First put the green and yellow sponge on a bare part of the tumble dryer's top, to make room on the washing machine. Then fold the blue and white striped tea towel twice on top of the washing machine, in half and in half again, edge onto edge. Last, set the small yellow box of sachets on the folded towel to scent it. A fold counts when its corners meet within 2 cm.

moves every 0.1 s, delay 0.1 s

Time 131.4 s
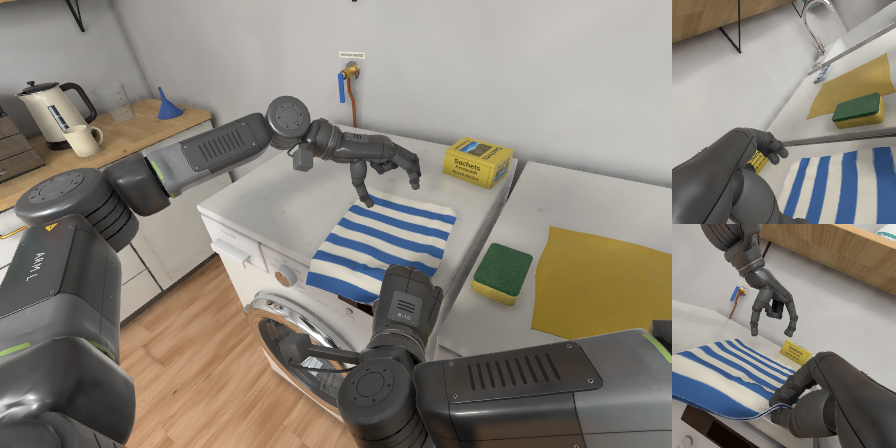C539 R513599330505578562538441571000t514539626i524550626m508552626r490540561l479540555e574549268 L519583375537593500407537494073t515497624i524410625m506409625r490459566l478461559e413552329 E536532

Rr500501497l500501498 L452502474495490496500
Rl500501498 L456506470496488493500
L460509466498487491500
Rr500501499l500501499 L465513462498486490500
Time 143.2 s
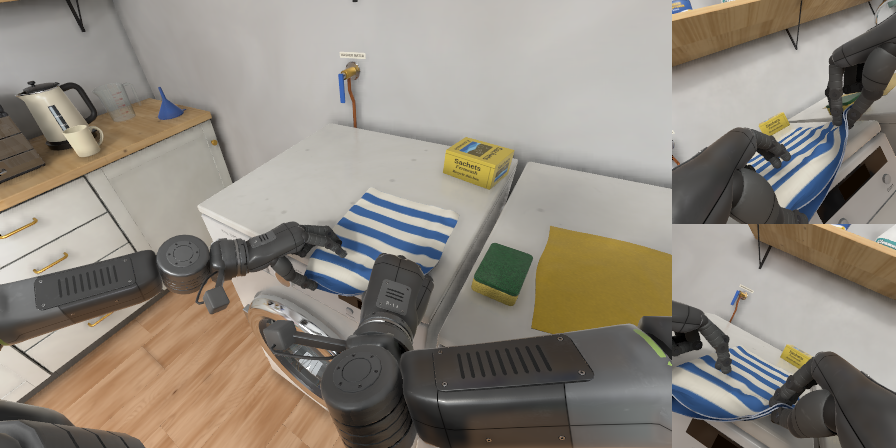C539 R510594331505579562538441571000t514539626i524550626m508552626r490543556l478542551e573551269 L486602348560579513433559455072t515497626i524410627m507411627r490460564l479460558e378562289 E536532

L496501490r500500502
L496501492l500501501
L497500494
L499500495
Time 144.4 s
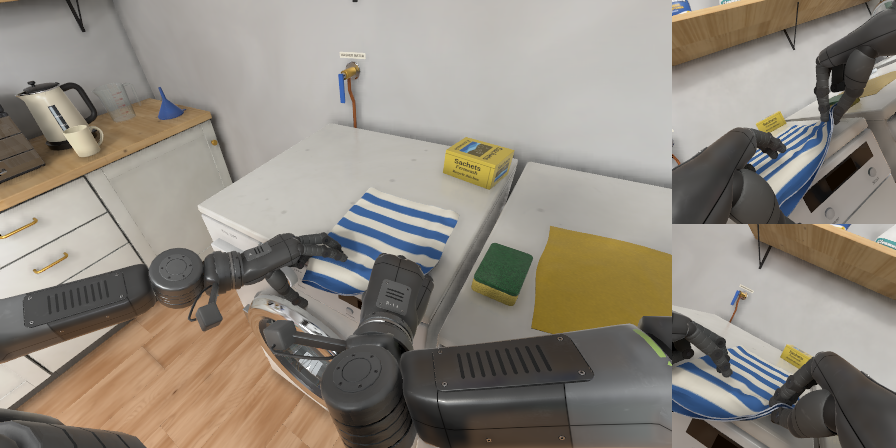C539 R510594331505579562538441571000t514539626i524550626m508552626r490543556l478542551e573551269 L484604344560579513433559455092t515507624i523400625m507400625r490460566l478461559e377564285 E536532

L503501501
L502500501
L502500501
L503500500
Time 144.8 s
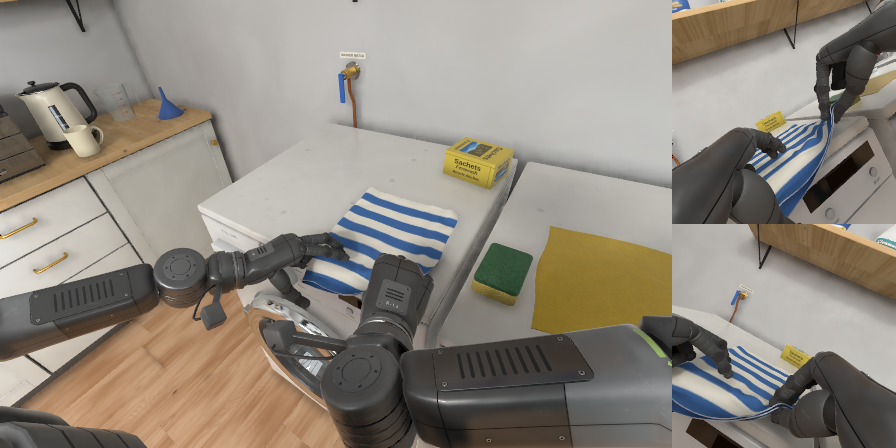C539 R510594331505579562538441571000t514539626i524550626m508552626r490543556l478542551e573551269 L485605345560579513433559455092t515507624i523400625m507400625r490460566l478461559e377564286 E536532

L503501500
L503501500
L502500501
L502500501
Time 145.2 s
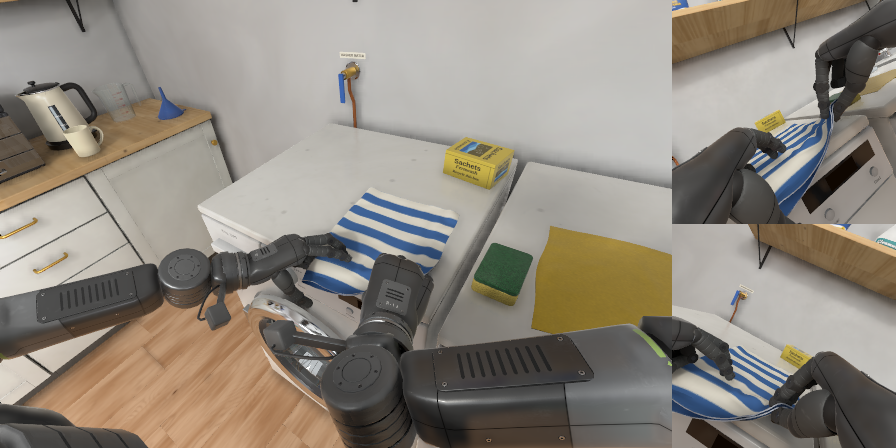C539 R510594331505579562538441571000t514539626i524550626m508552626r490543556l478542551e573551269 L486606345560579513433559455092t515507624i523400625m507400625r490460566l478461559e378565287 E536532

L502500500
hold
hold
hold
L504501507t501503500i500497500m500497500
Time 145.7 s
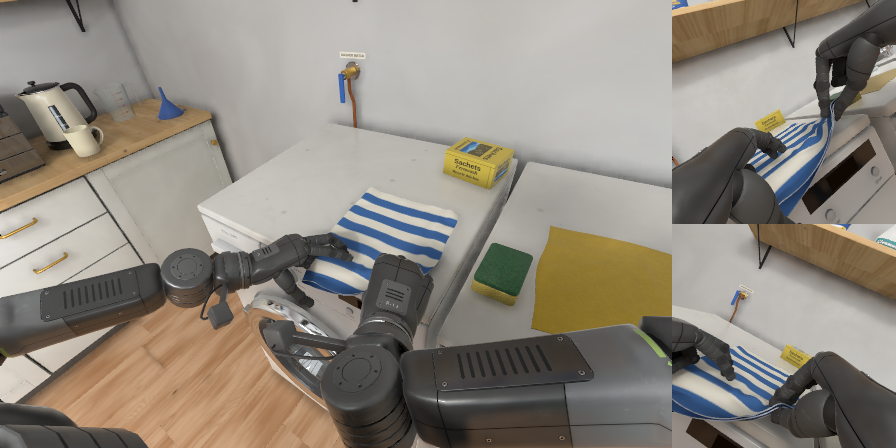C539 R510594331505579562538441571000t514539626i524550626m508552626r490543556l478542551e573551269 L487606346560579513433559455092t515507624i523400625m507400625r490460566l478461559e378565288 E536532

L508503515
L511502517t500502500
L511500514
L507496507
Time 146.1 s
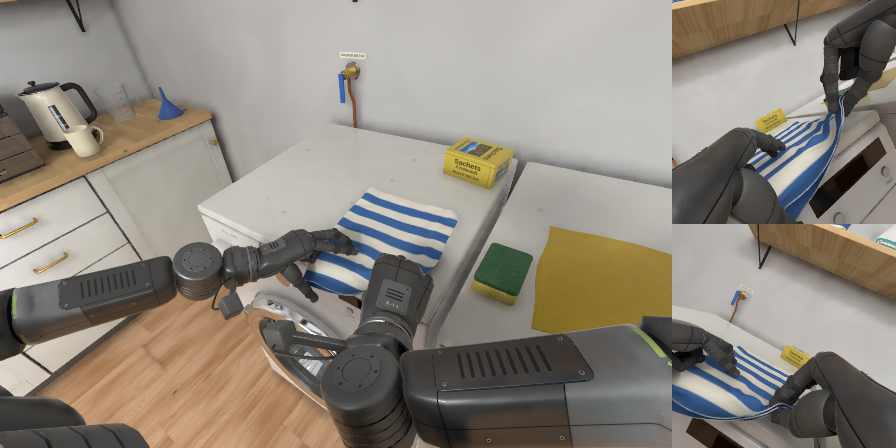C539 R510594331506579562538441571000t514539626i524550626m508552626r490543556l478542551e573551269 L489607350560579513433559455096t515510624i523396625m507397625r490460566l478461559e381566294 E536532

L502493501t500497501i500502501m500502500
L498491497t500491501i500508500m500508500
L496491495t500487500i500511500m500512500
L496491495i500510500m500512500
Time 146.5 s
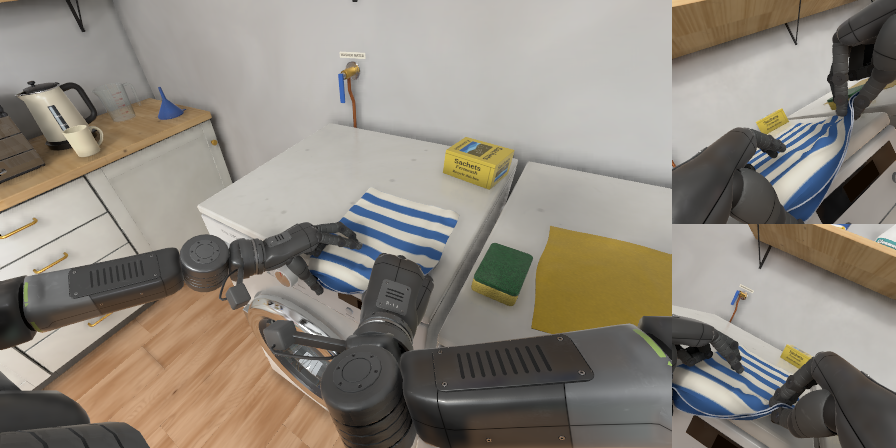C539 R510594330505579562538441571000t514539626i524550626m508552626r490543556l478542551e573551269 L491605352560579513433559455091t515506625i523401626m507400625r490460566l478461559e382564296 E536532

L496491495t500492499i500510500m500512500
L497491496t500490500i500511500m500512500
L498491496t500486500i500510500m500512500
L499491497t500488500i500510500m500512500
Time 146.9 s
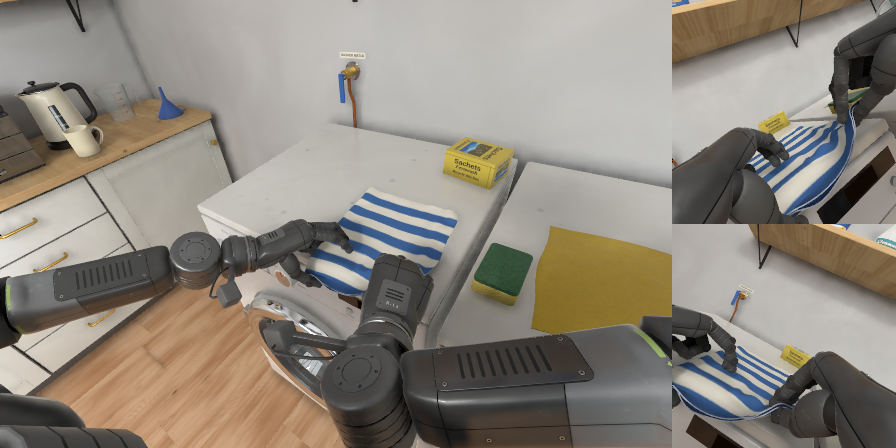C539 R510594331505579562538441571000t514539626i524550626m508552626r490543556l478542551e573551269 L489602351560579513433559455062t515493624i523415626m507416625r490460566l478461559e380562293 E536532

L499492497t500490500i500512500m500511500e498494498
L499493498t500492500i500505500m500505500
L499493498t500498500i500506500m500503500
L499495499t500497500
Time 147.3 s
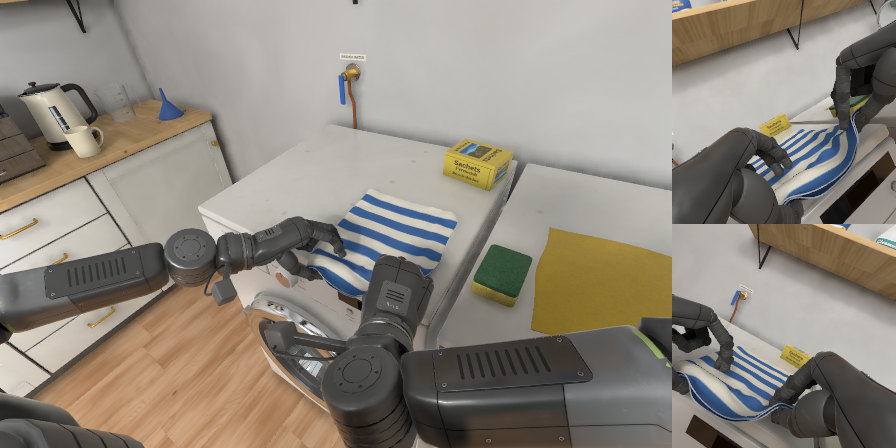C539 R511595331506578562538441571000t514539626i524550626m508552626r490543556l478542551e573551269 L488600351560579513433559455035t515479624i523428626m507429625r490460566l478461559e380561293 E536532

L499496499i500503499m500502499
Lt500493499i500504499m500505499r500499498l501500499
L500497499t500499500i500502500m500501500r500499500l501500500
L500497499i500499500m500499500
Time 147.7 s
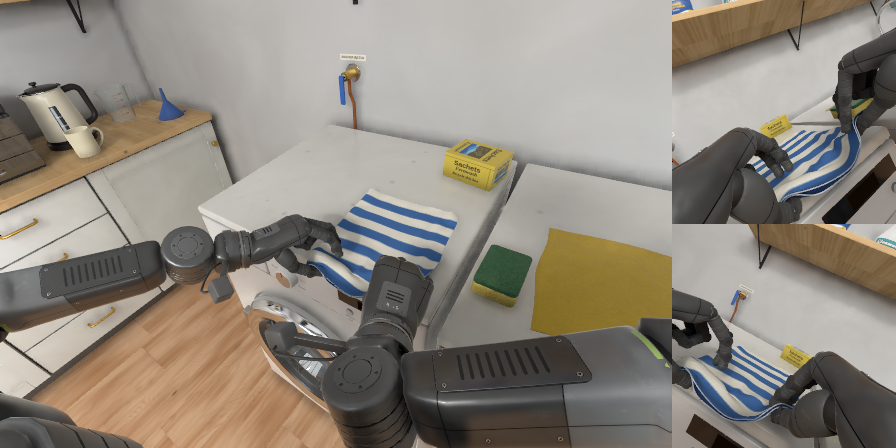C539 R510595331506579562538441571000t514539626i524550626m508552626r490543556l478542551e573551269 L488599350560579513433559455029t515475624i523432625m507432625r490460566l479461559e379560292 E536532

L499498499l500500501
L499498498m500499500
L499498498
L499498498
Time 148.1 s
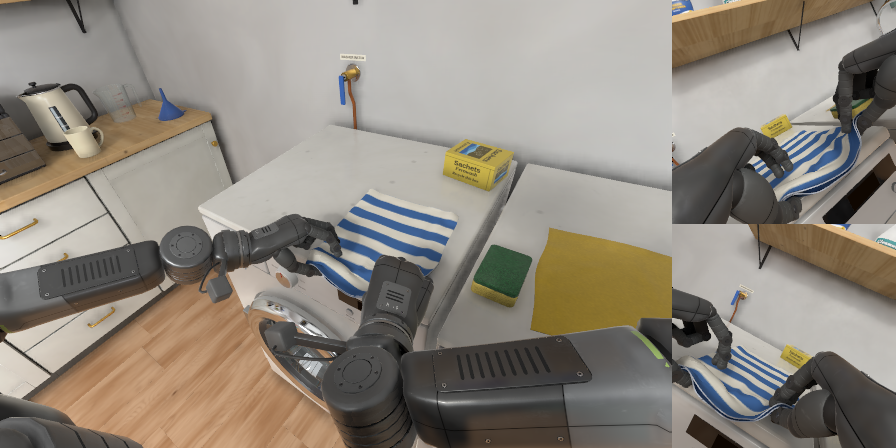C539 R510595331505579562538441571000t514539626i524550626m508552626r490543556l478542551e573551269 L487599350560579513433559455030t515476624i523431625m507431625r490459566l479461560e379560292 E536532

L499499499
L499499499
L499499498
L499499497
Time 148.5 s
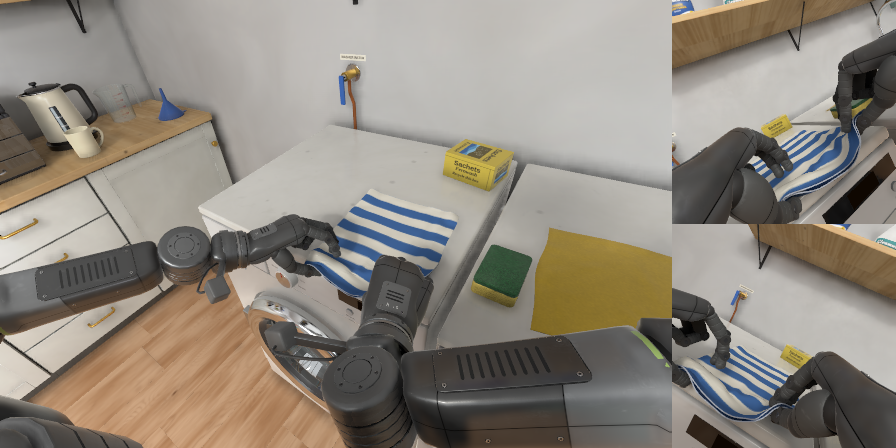C539 R510595331505579562538441571000t514539626i524550626m508552626r490543556l478542551e573551269 L487599350560579513433559455030t515476624i523431625m507431625r490459566l479461560e379560291 E536532

L499499497
hold
L500499499
hold
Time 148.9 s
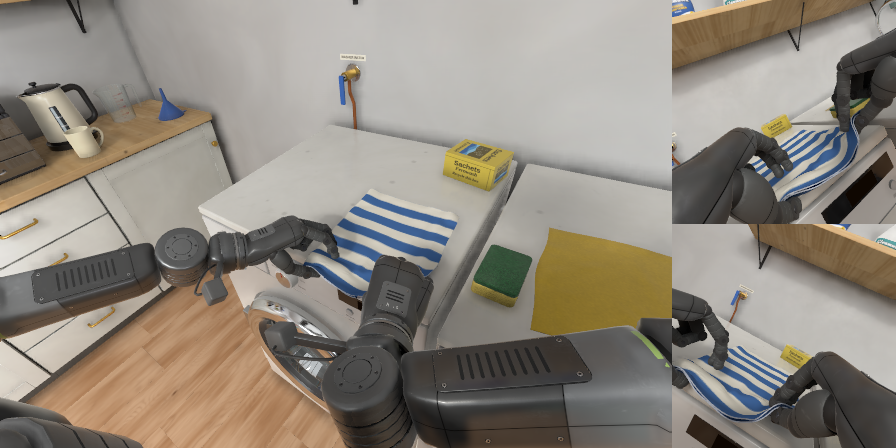C539 R510595331506579562538441571000t514539626i524550626m508552626r490543556l478542551e573551269 L486599350560579513433559455030t515476624i523431625m507431625r490459566l479461560e379561290 E536532

hold
L500499501t500497500i500502500m500502500
L500500502t500495500i500504500m500504500
L501500503t500495500m500504500
L501500502t500495500i500504500m500504500
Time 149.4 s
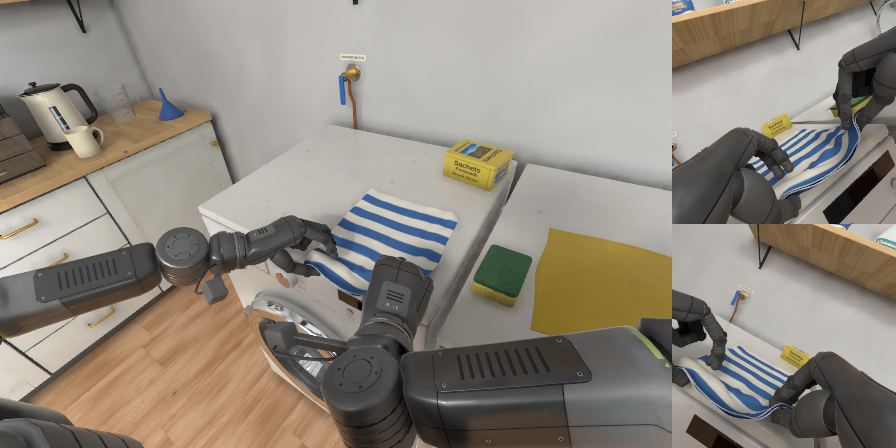C539 R510595331506579562538441571000t514539626i524550626m508552626r490543556l478542551e573551269 L486600351560579513433559455024t515472624i523433625m507434625r490459566l479461560e379561290 E536532

L500499501t500496500i500504500m500504500
L499499500t500496500i500504500m500504500
Lt500496500i500504500m500505500
L499499499t500496500i500504500m500505500
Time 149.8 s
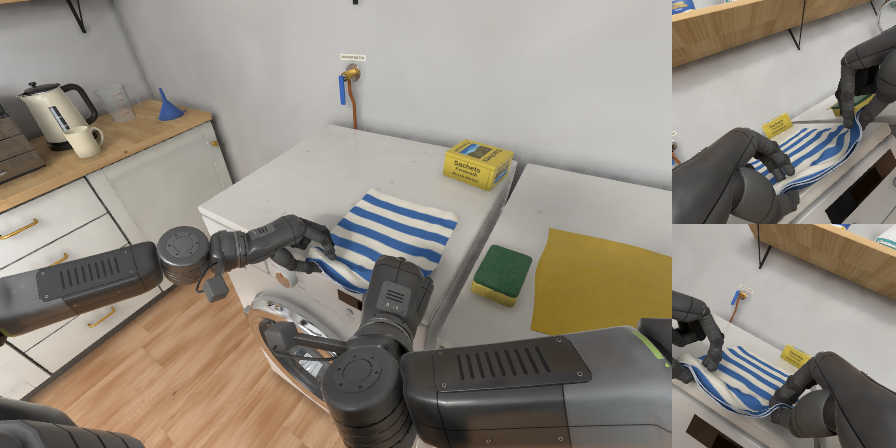C539 R510595331505579562538441571000t514539626i524550626m508552626r490543556l478542551e573551269 L486600352560579513433559455014t515467624i523438625m507439625r490459566l479461560e379562291 E536532

Lt500496500i500504500m500505500
Lt500495500i500504500m500505500
L500498499t500495500i500504500m500505500
Lt500495500i500505500m500505500
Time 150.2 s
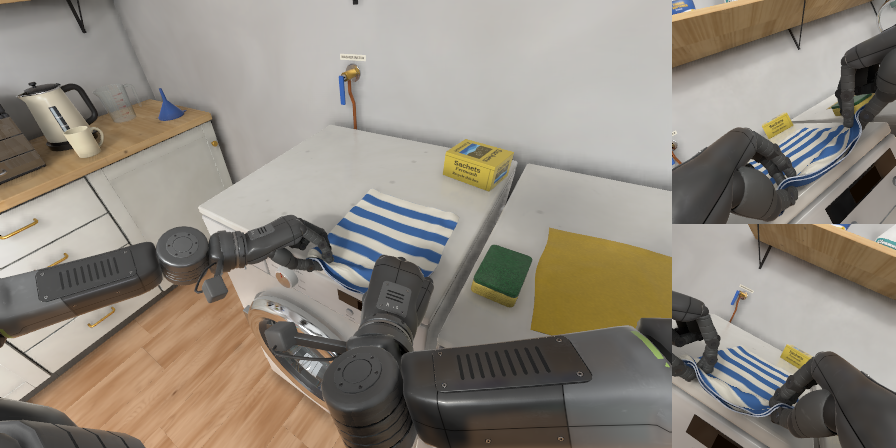C539 R510595331506579562538441571000t514539626i524550626m508552626r490543556l478542551e573551269 L485600352560579513433559455003t515462625i523443625m507445625r490459566l479461560e379562290 E536532

L500498499t500495500i500505500m500505500
Lt500493500i500505500m500506500
L500496499i500506499m500507499
L499494499t500497498i500507498
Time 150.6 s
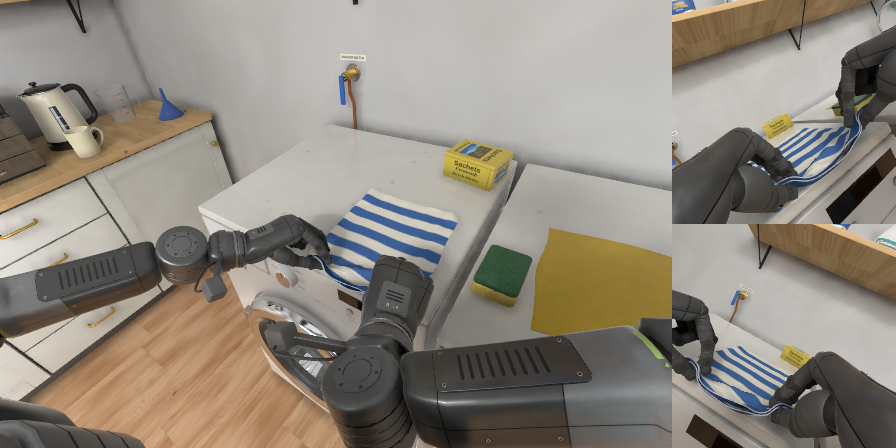C539 R510595331506579562538441571000t514539626i524550626m508552626r490543556l478542551e573551269 L485600352560579513433559455000t515461626i524446626m507447627r490459566l479461560e379562290 E536532

L498490500t500486496i498508498m498509496r500500499l500500499
L497487500t501479493i497510496m498511494r500500497l500500497
L498489499t502472491i496511496m498513493l501500497
L499495499t502473491r499500497
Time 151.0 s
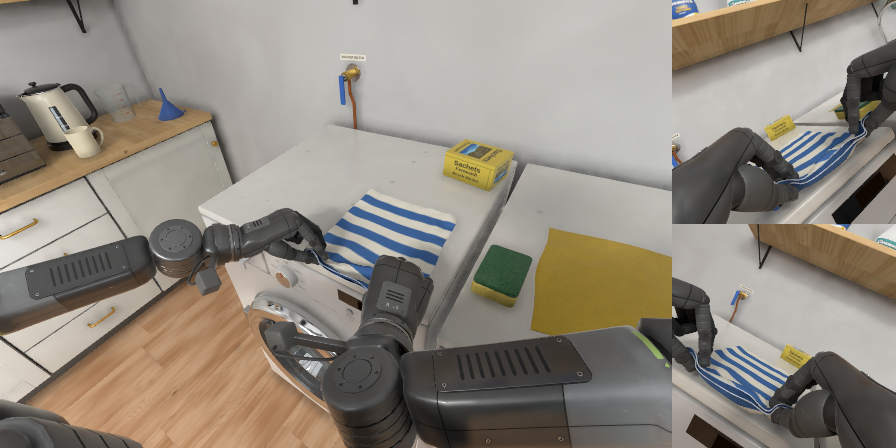C539 R510595331505579562538441571000t514539626i524550626m508552626r490543556l478542551e573551269 L484596352560579513433559455000t515462626i525449626m508448628r491459564l479461558e378560289 E536532

Lr499500497l501499497
Li496512495
Lr500500497l500500498
Lr500499497l500500498
Ll500500498
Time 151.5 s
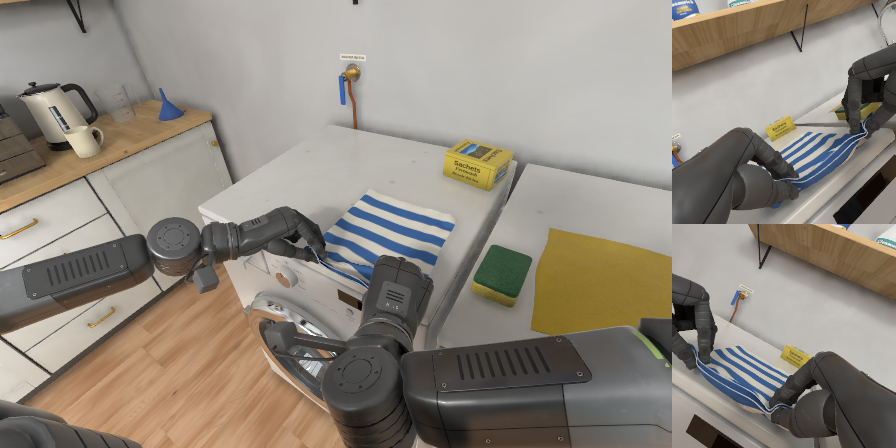C539 R510595331505579562538441571000t514539626i524550626m508552626r490543556l478542551e573551269 L484596352560579513433559455000t516461627i525448626m509448628r490460561l479460555e378560289 E536532

Lr500499497l500499498
hold
Lr500499498l500499499
Ll500499499
Lr500499499
Lr500499499
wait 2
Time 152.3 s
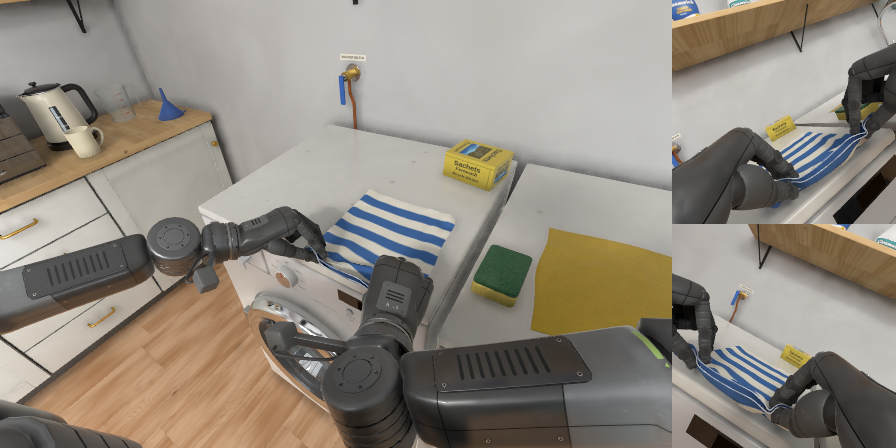C539 R510595331505579562538441571000t514539626i524550626m508552626r490543556l478542551e573551269 L484596352560579513433559455000t516461627i525448626m509448628r490457556l478458551e378560289 E536532

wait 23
R500489500499499502500e505503499 L500488500498499501500
R501477501497499504500e510504497 L501476500496498503500
R502468501495499505500e511496496 L502467500494498504500
R502463502494498505500e508481495 L502462501493497505500
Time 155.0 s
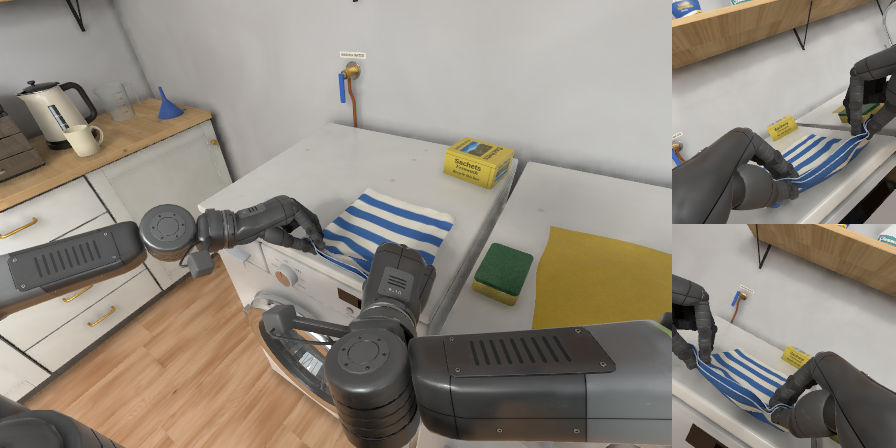C539 R510590331503580560539444573000t514539626i524550626m508552626r490543556l478542551e576551268 L483591352559580512433556452000t516461627i525448626m509448628r490457556l478458551e378556289 E536532

R502461503494498506500e508475494 L501460502493497505500
R503461504493499507500e507471493 L502460503492497505500
R507468510492499507500e507467491 L506465509491496505500
R511474518491500508500e504464490 L510472516489496505500
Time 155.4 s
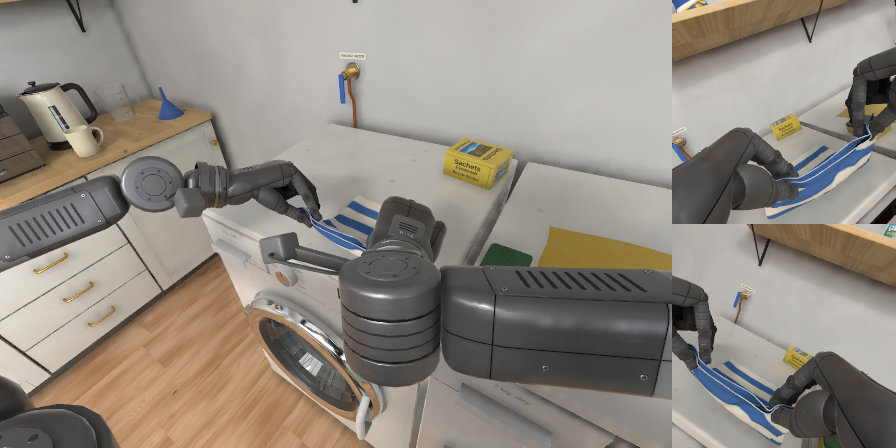C539 R511574333493586551543456579000t514539626i524550626m508552626r490543556l478542551e579542266 L484574353551586504431544443000t516461627i525448626m509448628r490457556l478458551e379549292 E536532

R517485525491501509500e506477491 L516484524488495506500
R520496529490501508500e505495496 L520495529488495506500
R523504531490501508500e502506501 L522504531488496507500
R522508531490502508500e499512504 L522508530489497508500
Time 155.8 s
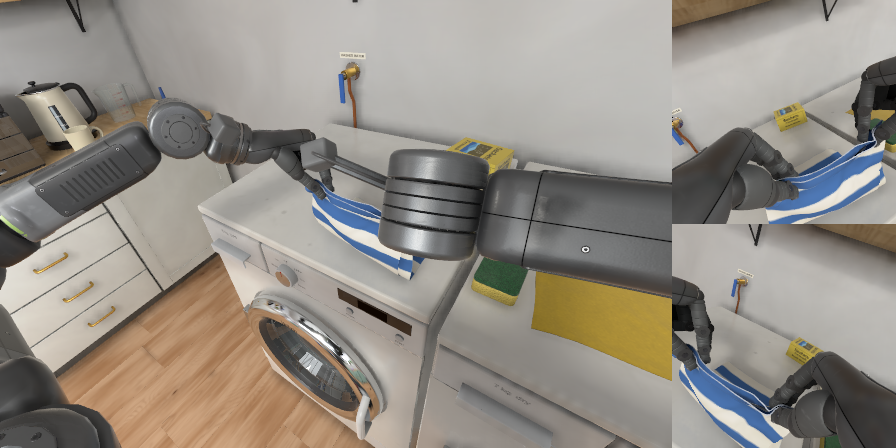C539 R517569343484591538547473584000t514539625i524550626m508552626r490543556l478542551e582533262 L490569364544590492432527432000t516461627i525448626m509448628r490457556l478458551e388552307 E536532

R521511528490502507500 L521511528490497509500
R519515526490502506500 L520514527491497510500
R518517524490502506500 L518517525492497510500
R516519523490502506500 L517519522492498510500
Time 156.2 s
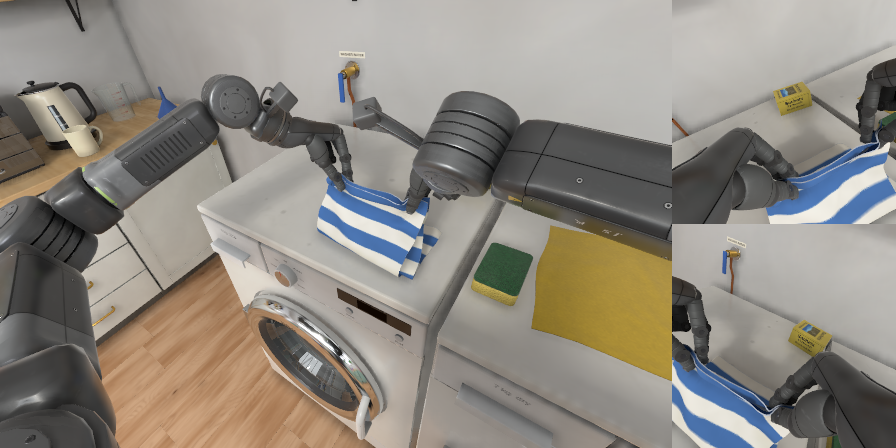C539 R524574353476593526551489585000t514539625i524550626m508552626r490543556l478542551e581538263 L497574374533592481432510427000t516461627i525448626m509448628r490457556l478458551e403556322 E536532

R514520520491502506500 L515520519492498510500
R512519516492502505500 L513519516493498509500
R510517512493501505500 L509516512494498507500
R507512508495501504500 L506511508496498505500
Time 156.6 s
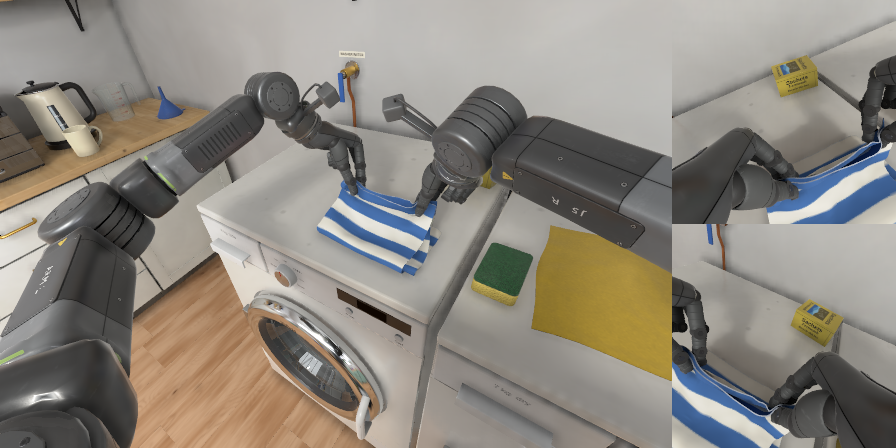C539 R530583362468594514554506584000t514540625i524550626m508552626r490543556l478542551e575544267 L503583382521593470434491425000t516461627i525448626m509448628r490457556l478458551e418558331 E536532

R504506504 L503506503498499503500
hold
R500499498500500500500
hold
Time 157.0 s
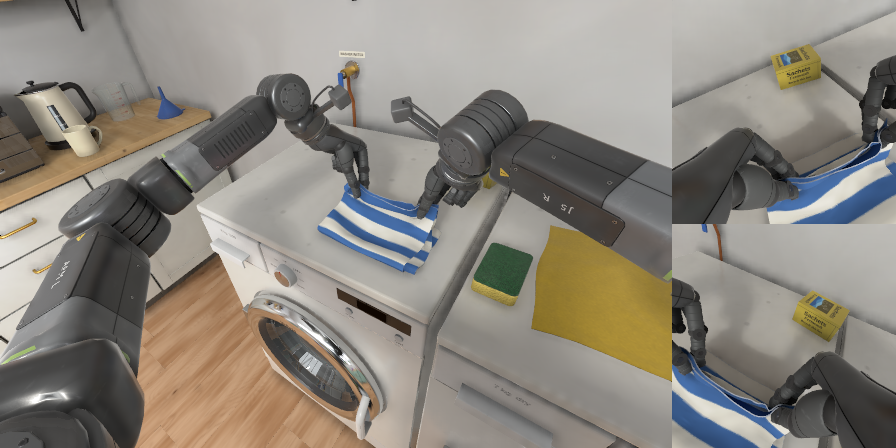C539 R532587365465593509554512583000t514540625i524550626m508552626r490543556l478542551e572546268 L504587385517593467436485425000t516461627i525448626m509448628r490457556l478458551e422559333 E536532

hold
hold
R496491492502500499500 L496490493502499499500
R490483486503500498500 L490482487504499497500
R485476479505500497500 L485475481505500496500
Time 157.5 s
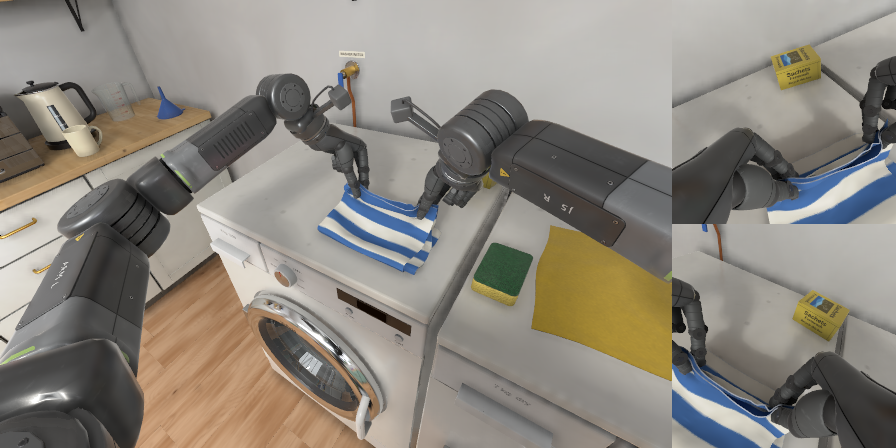C539 R531586364465593510554511583000t514540625i524550626m508552626r490543556l478542551e573546268 L503586384518593468436486424000t516461627i525448626m509448628r490457556l478458551e421559332 E536532

R482475476505500496500 L483475478505501495500
R481479475505500497500 L481478476506500495500
R480484475505500497500 L480484475506500496500
R479488474505500497500 L479488474505500496500
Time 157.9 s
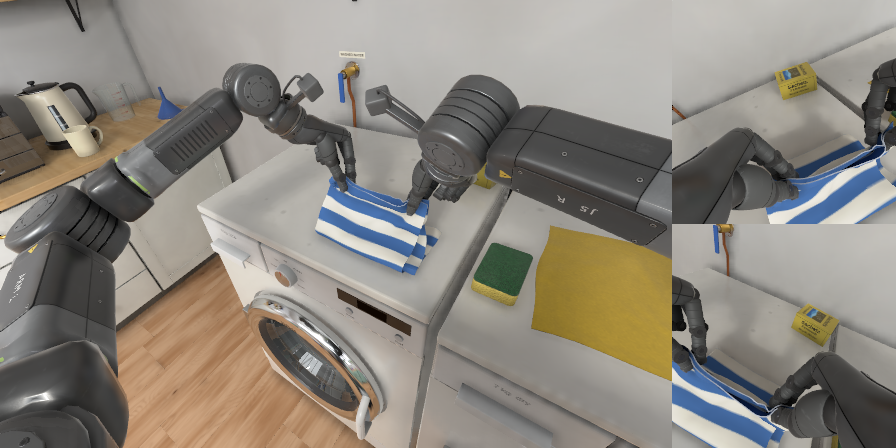C539 R524577356470594517555503584000t514540625i524550626m508552626r490543556l478542551e577539265 L497577376524594475436496423000t516461627i525448626m509448628r490457556l478458551e409557327 E536532

R479490474504500497500 L480491474504500496500
R482492477503500497500 L483493479504500496500
R488495484502500498500 L490495486
R499501498500500500500 L501501500499501501500
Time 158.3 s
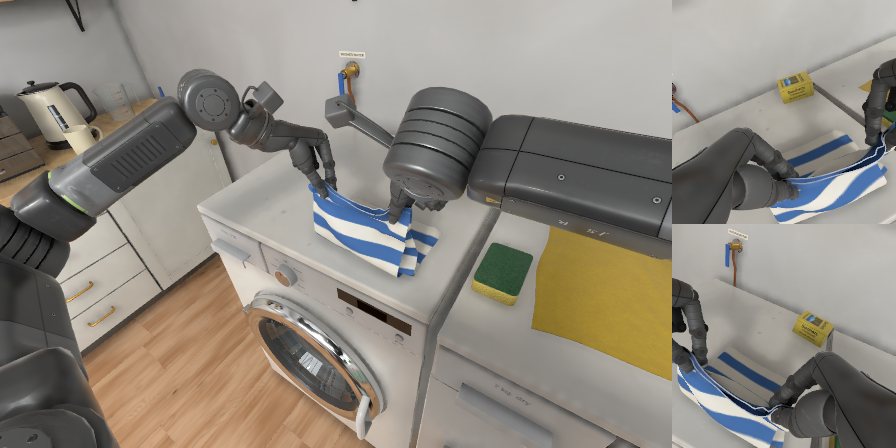C539 R516573346474594523555495584000t514540625i524550626m508552626r490543556l478542551e578534264 L489573367530594482436506423000t516461627i525448626m509448628r490457556l478458551e397555317 E536532

R509506511497499502500 L510506512496501503500
R516510520495499504500 L516509521495500504500
R517511522494500504500 L517510522494500505500
R515512520495500504500 L516511520494500505500
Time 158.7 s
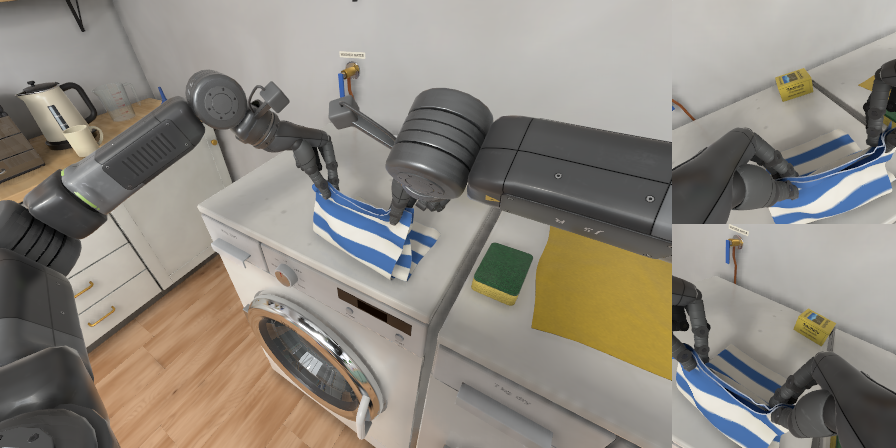C539 R518575349472594520554498584000t514540625i524550626m508552626r490543556l478542551e578536265 L491575371527594478435501424000t516461627i525448626m509448628r490457556l478458551e401556321 E536532

R513512517495500504500 L514513517495500505500
R513514515495500504500 L512515515496500505500
R512515514495500503500 L512516513495500504500
R510515512495500503500 L510514512496499504500
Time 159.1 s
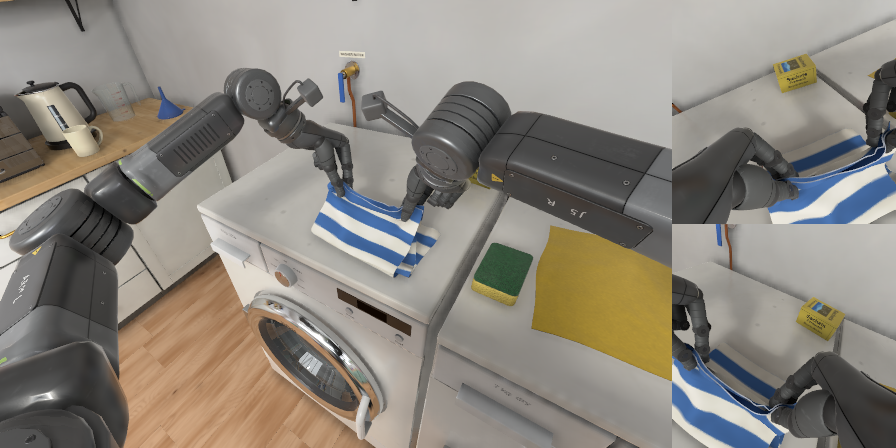C539 R524581357467593512554509584000t514540625i524550626m508552626r490543556l478542551e575541267 L497581378520593470436490424000t516461627i525448626m509448628r490457556l478458551e413559329 E536532

R508513510496500503500 L508512510497499504500
R504507505 L504506505498500502500
R502501500
L500498498
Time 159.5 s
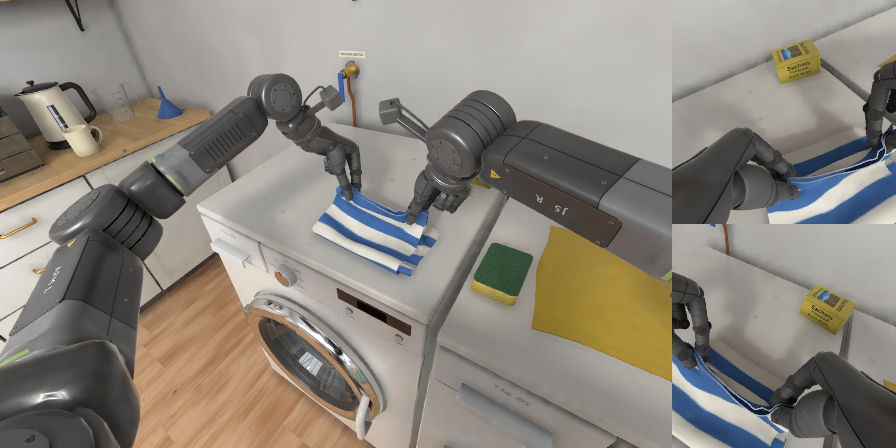C539 R527587361463593506553516583000t514540625i524550626m508552626r490543556l478542551e572545268 L500587383516592465437482425000t516461627i525448626m509448628r490457556l478458551e420560332 E536532

hold
hold
R502504500498500501500 L504504503499500502500
R502509502496500502500 L507508506497500504500
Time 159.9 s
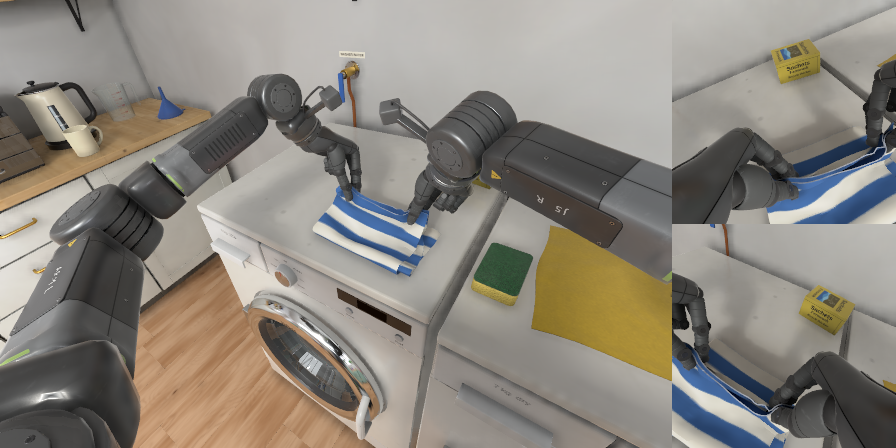C539 R527586361463593507553515583000t514540625i524550626m508552626r490543556l478542551e572545268 L500587383516592465436483425000t516461627i525448626m509448628r490457556l478458551e420560332 E536532

R503512503495500502500 L509510508496500505500
R503512503495500502500 L508509508496500505500
R503510503495500502500 L507509507497500505500
R502509503495500502500 L506509506497500505500e519497506
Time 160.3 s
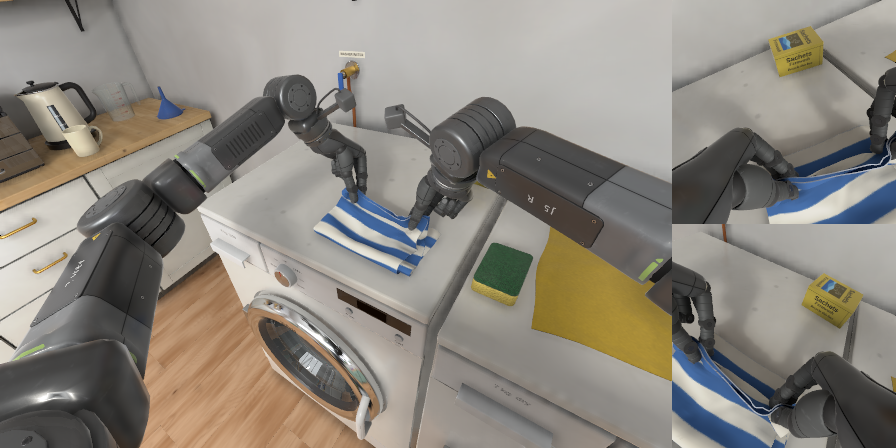C539 R528591363461592500553522582000t514540625i524550626m508552626r490543556l478542551e569548270 L503591386510591460438475426000t516461627i525448626m509448628r490457556l478458551e427560335 E536532

R503509503496500501500 L505509506497500504500
R504510503496500501500 L505508505497501504500
R504509503496500501500 L505508504497501504500
R503507502497500502500 L504507503497500504500
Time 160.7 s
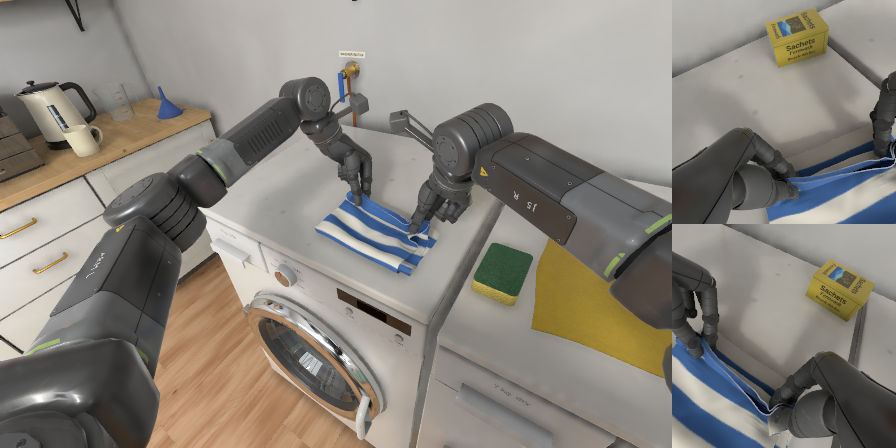C539 R529596364458591494552529580000t514540625i524550626m508552626r490543556l478542551e563550271 L505595389504590456439467428000t516461627i525448626m509448628r490457556l478458551e435560337 E536532

R501504500498500501500 L502504501
hold
L500498499
hold
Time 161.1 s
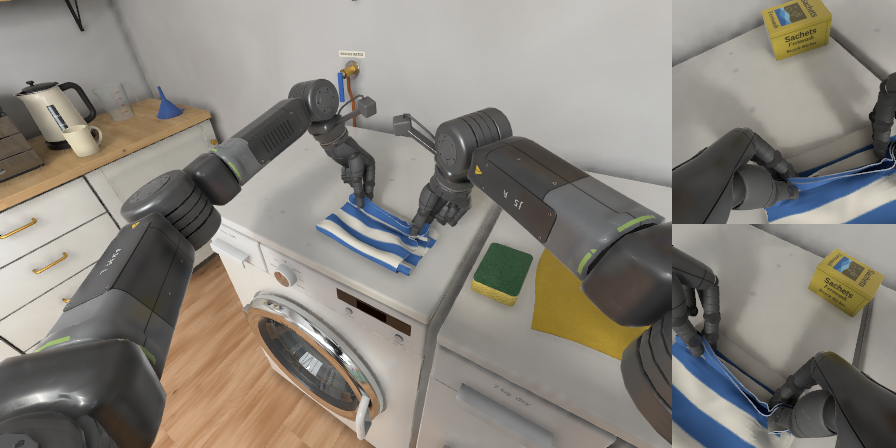C539 R529598365457590491552533579000t514540625i524550626m508552626r490543556l478542551e558551272 L506597390501588453440463429000t516461627i525448626m509448628r490457556l478458551e439560338 E536532

hold
hold
R501498497
R501498497
hold
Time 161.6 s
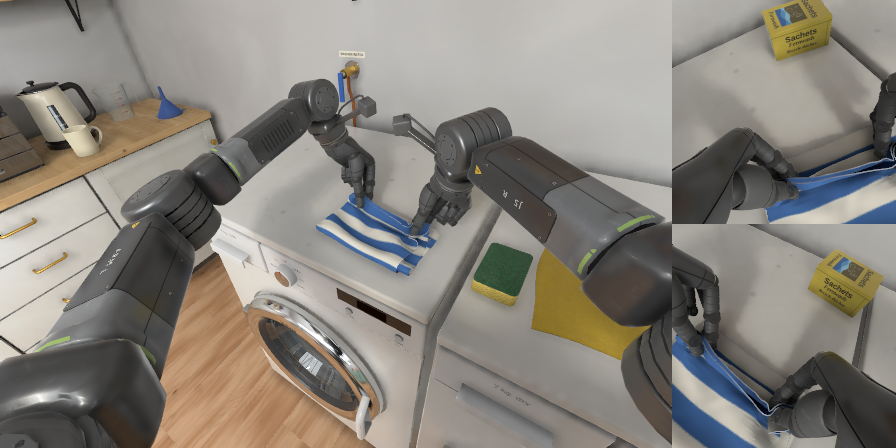C539 R530598365457590491552533579000t514540625i524550626m508552626r490543556l478542551e558551272 L506597390501588453440463429000t516461627i525448626m509448628r490457556l478458551e439560338 E536532

hold
hold
R497490493503500499500 L496490493502500498500
R493481487506500497500 L492481487505500495500
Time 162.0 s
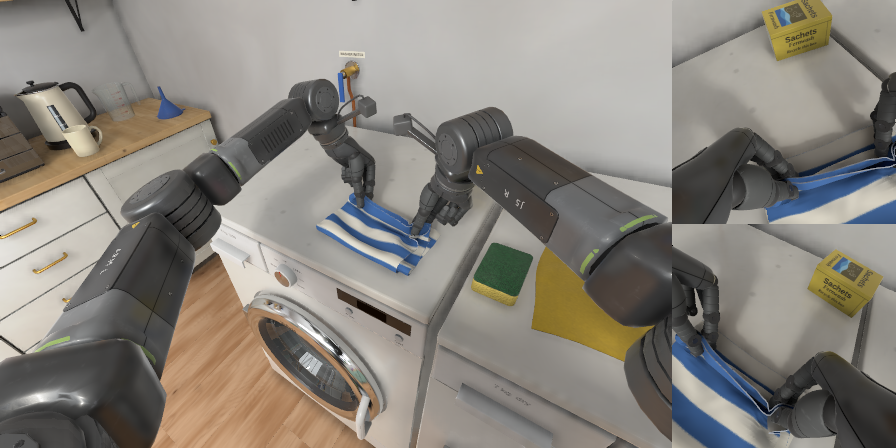C539 R530598365457590491552532579000t514540625i524550626m508552626r490543556l478542551e558551272 L506597390501588453440463429000t516461627i525448626m509448628r490457556l478458551e439560338 E536532

R491474482508500496500 L489473483507500493500
R489472481508500496500 L489472481507500493500
R489472481508500496500 L488472481507500492500
R488473481508500496500 L487473480508500492500
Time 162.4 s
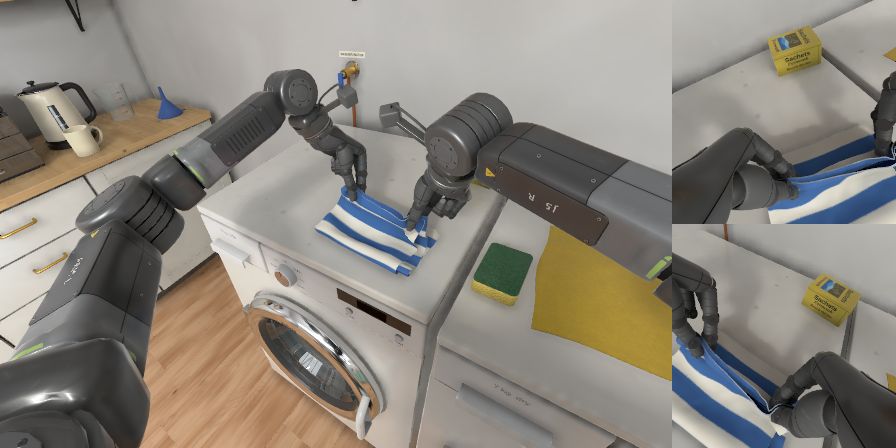C539 R526588359463593502554520582000t514540625i524550626m508552626r490543556l478542551e570546269 L502587384510592462437476426000t516461627i525448626m509448628r490457556l478458551e427559335 E536532

R487477480507500496500 L486476479507500493500
R486480477506500496500e508490495 L485479477507500494500
R485484475505500496500e506490495 L484484475506500495500
R484486476505500497500e504491496 L484487474505500495500
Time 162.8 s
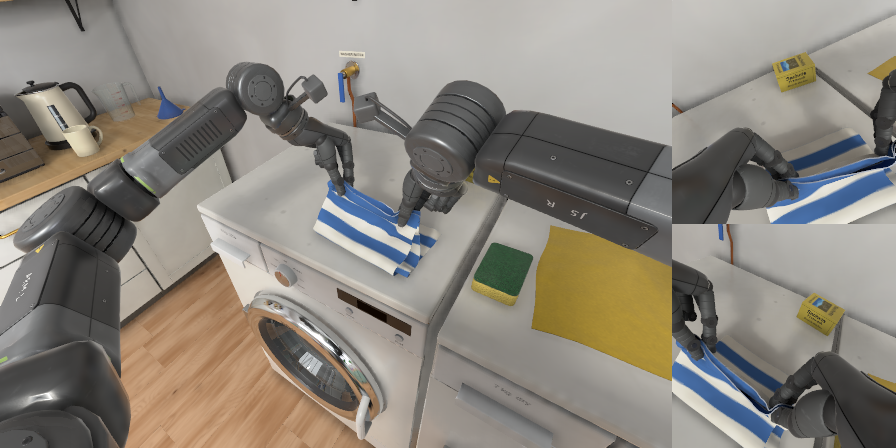C539 R520579351468594511555508583000t514540625i524550626m508552626r490543556l478542551e576540266 L496578376519594473436491424000t516461627i525448626m509448628r490457556l478458551e413558329 E536532

R486489479505500497500e502492497 L485488476505500495500
R490493484e501495498 L488491481504500496500
R497497494501499499500e498496500 L496496493501500499500
R504502504e499503501 L505502506498500501500
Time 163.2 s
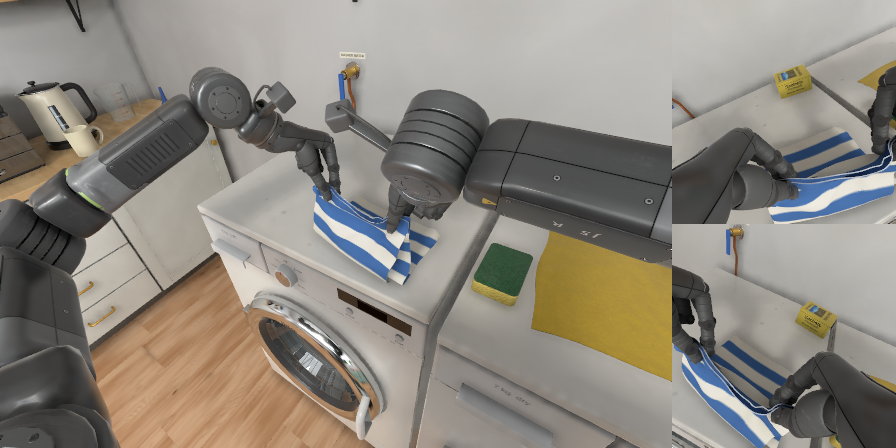C539 R516575345472594517555501584000t514540625i524550626m508552626r490543556l478542551e578536265 L491575368525595479436500423000t516461627i525448626m509448628r490457556l478458551e401556321 E536532

R511506512498500501500e497506503 L513507516497500503500
R514509517497500502500 L516509520496500503500
R515510519497500503500 L516510520496500503500
R514512518496500503500 L515512518496500504500
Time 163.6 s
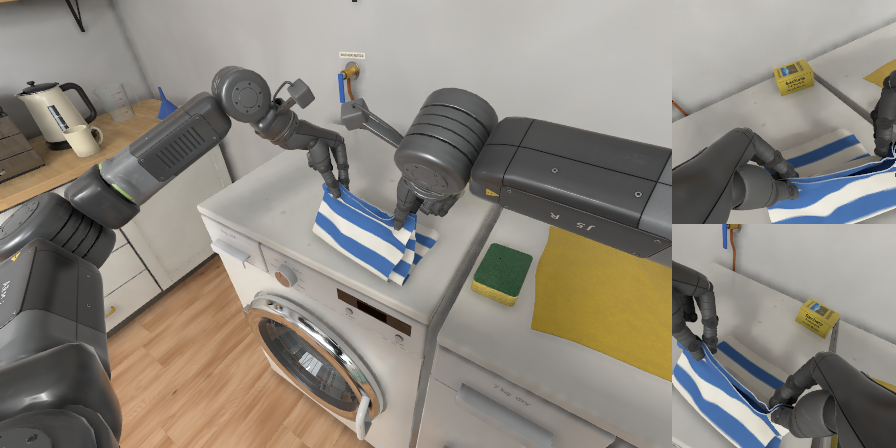C539 R520579350470595514554505584000t514540625i524550626m508552626r490543556l478542551e577538265 L495578374522594474436494424000t516461627i525448626m509448628r490457556l478458551e407557325 E536532

R513513516495500503500 L513514516496500505500
R512515515495500504500 L512516515495500505500e525501513
R511516514495500504500 L511517514495500505500
R510516513494500504500 L511516513494500505500
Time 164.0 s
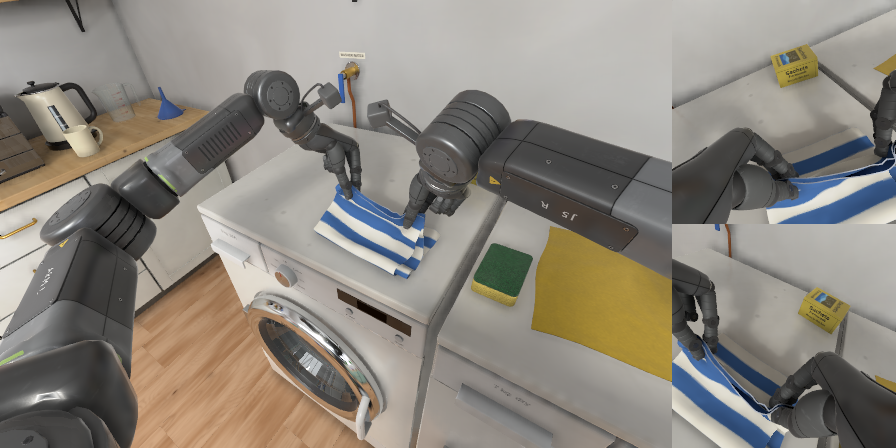C539 R525585357465594507554514583000t514540625i524550626m508552626r490543556l478542551e574543267 L501585382515593467436484425000t516461627i525448626m509448628r490457556l478458551e418559331 E536532

R508516511494500504500 L509516511494500505500
R508515509495500504500 L508514510495500505500
R507514509495500503500 L508514510495500505500
R508513509495501503500 L508514509494500505500
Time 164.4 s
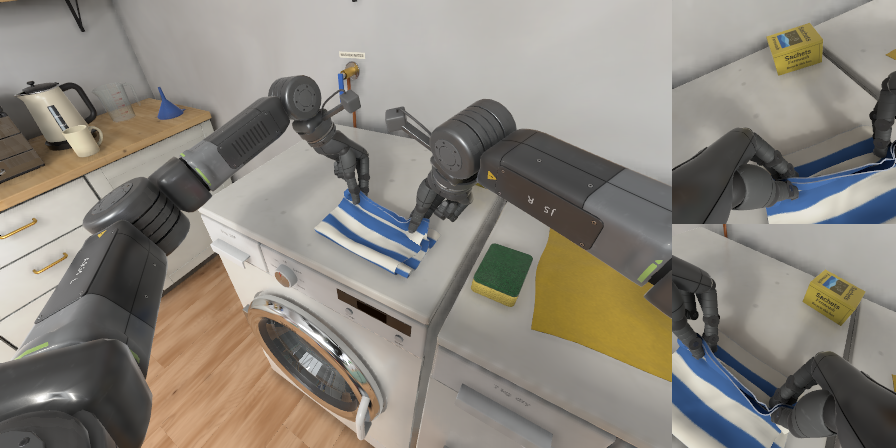C539 R528592362460592499552524582000t514540625i524550626m508552626r490543556l478542551e569548269 L504592386508591459438473427000t516461627i525448626m509448628r490457556l478458551e428560335 E536532

R507514508495500503500 L507513508494500505500
R506512507496500503500 L506511507496500504500
R503506503 L504505504498500503500
R501501499 L501501500
